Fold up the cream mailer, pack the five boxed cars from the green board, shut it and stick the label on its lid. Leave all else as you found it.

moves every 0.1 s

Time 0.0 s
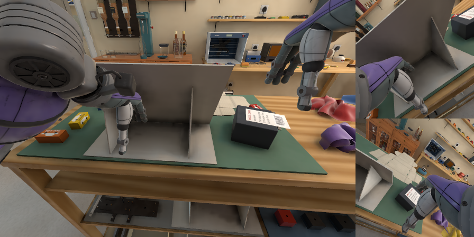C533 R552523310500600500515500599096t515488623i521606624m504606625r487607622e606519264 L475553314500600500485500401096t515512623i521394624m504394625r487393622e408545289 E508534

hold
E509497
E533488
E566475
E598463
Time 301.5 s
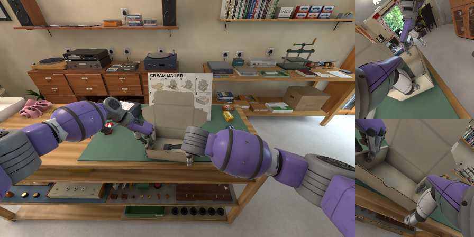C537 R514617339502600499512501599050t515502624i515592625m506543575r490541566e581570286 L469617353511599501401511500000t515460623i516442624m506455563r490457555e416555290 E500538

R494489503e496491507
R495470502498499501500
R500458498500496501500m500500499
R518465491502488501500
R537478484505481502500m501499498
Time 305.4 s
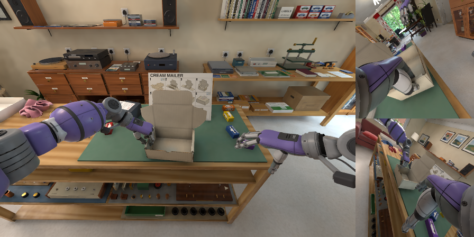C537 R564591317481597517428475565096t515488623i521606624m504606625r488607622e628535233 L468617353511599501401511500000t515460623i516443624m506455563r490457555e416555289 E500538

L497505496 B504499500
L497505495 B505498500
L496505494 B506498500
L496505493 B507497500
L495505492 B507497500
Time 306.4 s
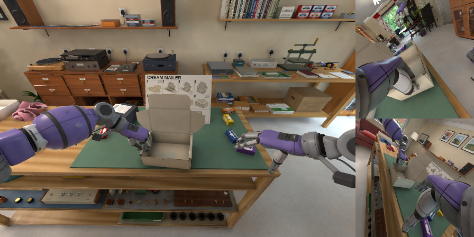C537 R564591317481597517428475565096t515488623i521606624m504606625r488607622e628535232 L465617344511599501401511500000t516460623i516443624m506455563r490457555e406554282 E500538

L494505487 B512495500
L494505486 B513495500
L493505485 B514494500
L492505484 B515494500
L493505484e489496490 B515494500
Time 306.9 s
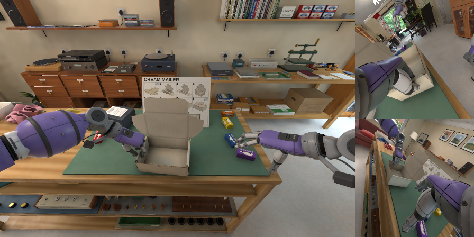C537 R564591317481597517428475565096t515488623i521606624m504606625r488607622e628535232 L462617336511599501401511500000t516460623i516443624m506455563r490457555e400553277 E500538

L493505484 B515494500
L493505484 B515494500
L493505483 B516494500
L493505483 B516494500
L492505484 B516494501
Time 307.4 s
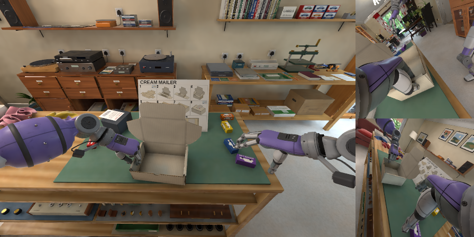C537 R564592317481597517428475565096t515488623i521606624m504606625r488607622e628535232 L459617327511599501401511500000t516460623i516443624m506455563r490457555e394551270 E500538

L492505484 B515494501
L493505484 B515494500
L493504484 B515494500
L493505484 B514494500
L494505485 B514495500
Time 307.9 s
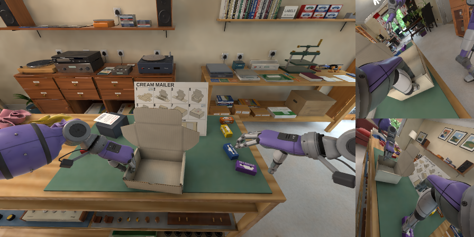C537 R564592317481597517428475565096t515488623i521606624m504606625r488607622e628535232 L456617319511599501401511500000t516460623i516443624m506455563r490457555e388550263 E500538

L493504485 B513495500
L493505486 B513495500
L495505487 B512495500
L494504487 B512495500
L494504489 B511496500
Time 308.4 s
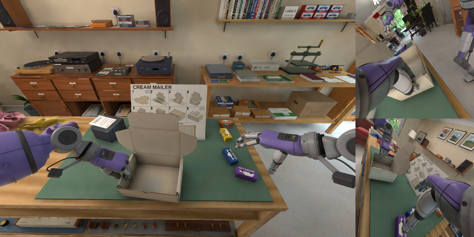C537 R564592317481597517428475565096t515488623i521606624m504606625r488607622e628535232 L453617312511599501401511500000t516460623i516443624m506455563r490457555e385549258 E500538

L496505490 B509496500
L495505491 B508497500
L496504491 B508497500
L496504492 B507497500
L496505494 B506498500
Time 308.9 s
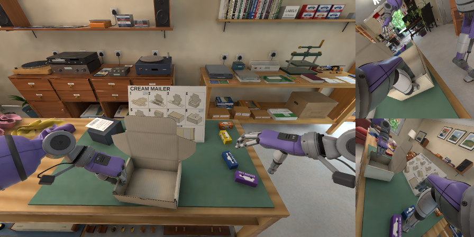C537 R564592317481597517428475565096t515488623i521606624m504606625r488607622e628535232 L451617308511599500401511500000t516460623i516443624m506455563r490457555e383548254 E500538

L497504495 B505498500
L498504496 B504498500
L499505497
hold
L498504499
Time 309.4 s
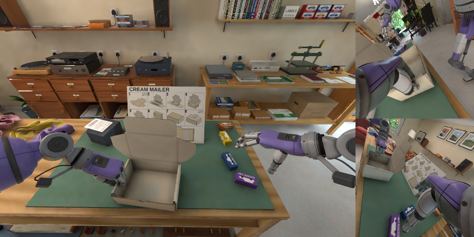C537 R564592317481597517428475565096t515488623i521606624m504606625r488607622e628535233 L451617307511599501401511500000t515461623i516443624m506455563r490457555e382547253 E500538

hold
hold
hold
R500499500 L500499500500500500500
hold
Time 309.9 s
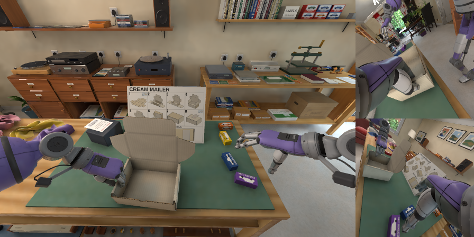C537 R564591317481597517428475565096t515488623i521606624m504606625r488607622e628535232 L451616307510599501401510500000t516461623i516443624m506455563r490457555e382547253 E500538

R500499500e500504499 L500499501e498504499
R500499500e501508498 Le497508499
Re501511498 Le496511498
Re501512498 Le496511498
Re500514498 Le496513498
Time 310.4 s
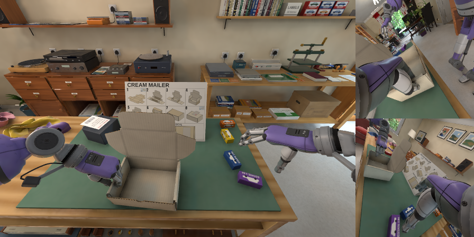C537 R564583313482597517428475565096t515488623i521606624m504606625r488607622e629531228 L451608303510599501401510500000t516461623i516443624m506455563r490457555e381543249 E500538

Re500514498 Le496514498
R500500500e500514498 Le497514498
Re500514499 L500500500e498513498
R500500500e500512499 Le498511499
R500502500e500510500 L500501500e498509499
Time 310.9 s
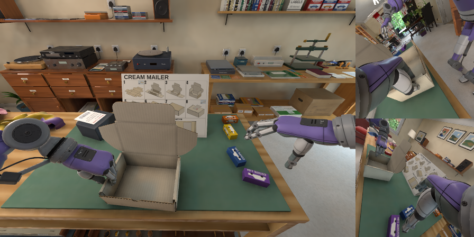C537 R564573310482597517428475565096t515488623i521606624m504606625r488607622e629528224 L451598300510599501401510500000t516461623i516443624m506455563r490457555e379540244 E500538

Re500507500 L500501500e499505500
Le500503500
hold
hold
hold
hold
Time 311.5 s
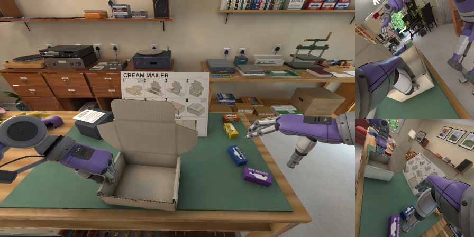C537 R564571309481597517428475565096t515488623i521606624m504606625r488607622e629529223 L451597299510599501401510500000t516461623i516443624m506455563r490457555e379540244 E500538

L500499500
L501498501
L507498506500498500500
L514499513500496500500
L520500518500495499500
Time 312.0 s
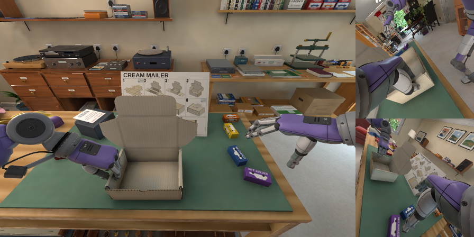C537 R564571309481597517428475565096t515488623i521606624m504606625r488607622e629529223 L455596303510599501401510496000t517461624i516443624m506455563r490457555e380541247 E500538

L524500521500494499500
L525500523500494500500
L525500523500494500500
L521500519501494500500t501467482i509539473
L517500515501495500500
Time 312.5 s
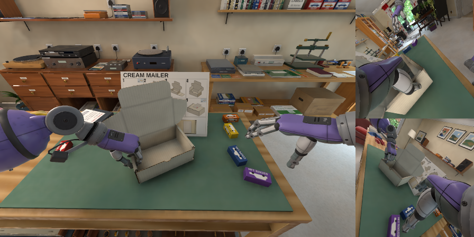C537 R564571309481597517428475565096t515488623i521606624m504606625r488607622e629529223 L467596315510599502402510485000t521461623i516444624m506455563r490457555e387545260 E500538

L510500508
L503500502500499499500
L500500500
hold
Lt498467483
hold
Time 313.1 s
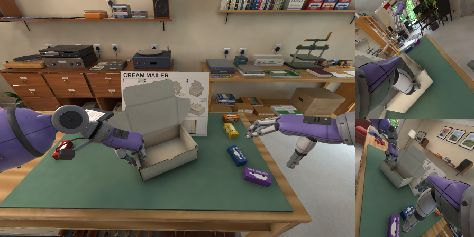C537 R564571309481597517428475565096t515488623i521606624m504606625r488607622e629529223 L469596316511599502402511484000t520461624i516443624m506455563r490457555e388546262 E500538

hold
L501500500
hold
hold
hold
L500500500501505500500t497467482i509539472e501497503
